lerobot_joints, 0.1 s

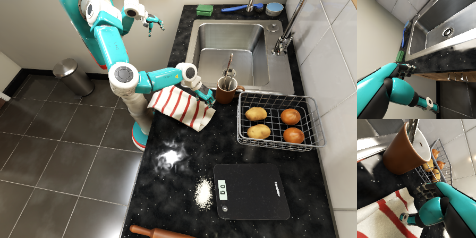R joints -48 61 36 102 36 -58 58, 206 -451 62, -9 0 -100, 61 -79 -6, 41, tips 10 5 82, 13 56 82, 3 56 83, -8 56 80, -19 58 72. L joints 17 -2 -53 129 -21 -115 41, 253 -25 129, 0 0 -100, -100 0 0, 63, tips 10 8 81, 14 -69 82, 3 -70 83, -8 -70 80, -19 -69 68. Torso joints 448. Camera -58 -731 625, 21 43 -88, 81 -58 -9
{"right_j1.pos": -47.7, "right_j2.pos": 60.7, "right_j3.pos": 35.5, "right_j4.pos": 101.7, "right_j5.pos": 36.4, "right_j6.pos": -58.4, "right_j7.pos": 57.6, "right_grip.pos": 64, "right_thumb_x.pos": 9.8, "right_thumb_y.pos": 5.4, "right_thumb_z.pos": 82.3, "right_index_x.pos": 13.4, "right_index_y.pos": 55.6, "right_index_z.pos": 82.4, "right_middle_x.pos": 2.9, "right_middle_y.pos": 56.1, "right_middle_z.pos": 82.6, "right_ring_x.pos": -8.1, "right_ring_y.pos": 56.1, "right_ring_z.pos": 80.3, "right_little_x.pos": -18.6, "right_little_y.pos": 58.4, "right_little_z.pos": 72.3, "left_j1.pos": 17.4, "left_j2.pos": -2.4, "left_j3.pos": -53.3, "left_j4.pos": 129.0, "left_j5.pos": -21.3, "left_j6.pos": -115.4, "left_j7.pos": 41.4, "left_grip.pos": 100, "left_thumb_x.pos": 9.9, "left_thumb_y.pos": 7.6, "left_thumb_z.pos": 81.3, "left_index_x.pos": 13.9, "left_index_y.pos": -69.4, "left_index_z.pos": 82.1, "left_middle_x.pos": 2.7, "left_middle_y.pos": -69.7, "left_middle_z.pos": 82.7, "left_ring_x.pos": -8.3, "left_ring_y.pos": -70.3, "left_ring_z.pos": 80.2, "left_little_x.pos": -18.6, "left_little_y.pos": -68.6, "left_little_z.pos": 67.6, "t1.pos": 448.1}

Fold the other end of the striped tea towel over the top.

{"right_j1.pos": -49.2, "right_j2.pos": 61.3, "right_j3.pos": 37.1, "right_j4.pos": 99.3, "right_j5.pos": 44.0, "right_j6.pos": -53.5, "right_j7.pos": 44.9, "right_grip.pos": 64, "right_thumb_x.pos": 9.8, "right_thumb_y.pos": 4.6, "right_thumb_z.pos": 82.2, "right_index_x.pos": 13.3, "right_index_y.pos": 55.6, "right_index_z.pos": 82.4, "right_middle_x.pos": 2.9, "right_middle_y.pos": 56.1, "right_middle_z.pos": 82.5, "right_ring_x.pos": -8.3, "right_ring_y.pos": 55.7, "right_ring_z.pos": 80.1, "right_little_x.pos": -18.5, "right_little_y.pos": 58.5, "right_little_z.pos": 72.4, "left_j1.pos": 17.3, "left_j2.pos": -2.3, "left_j3.pos": -53.3, "left_j4.pos": 128.9, "left_j5.pos": -21.3, "left_j6.pos": -115.2, "left_j7.pos": 41.4, "left_grip.pos": 100, "left_thumb_x.pos": 10.0, "left_thumb_y.pos": 7.6, "left_thumb_z.pos": 81.3, "left_index_x.pos": 13.9, "left_index_y.pos": -69.4, "left_index_z.pos": 82.1, "left_middle_x.pos": 2.7, "left_middle_y.pos": -69.7, "left_middle_z.pos": 82.7, "left_ring_x.pos": -8.3, "left_ring_y.pos": -70.3, "left_ring_z.pos": 80.2, "left_little_x.pos": -18.6, "left_little_y.pos": -68.6, "left_little_z.pos": 67.6, "t1.pos": 448.5}
